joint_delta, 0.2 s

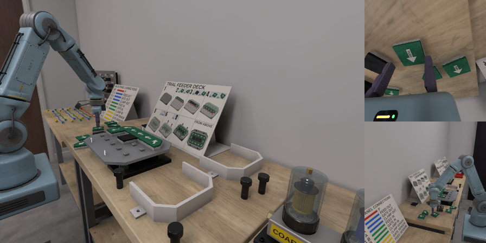R joints -23 21 5 120 -15 46 36, 430 186 47, -1 0 -100, 33 94 -1, 63. Torso joints 429. Base. Camera 115 -850 315, 64 72 -26, 75 -66 2

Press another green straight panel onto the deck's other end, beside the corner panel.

R500506499503503490504501
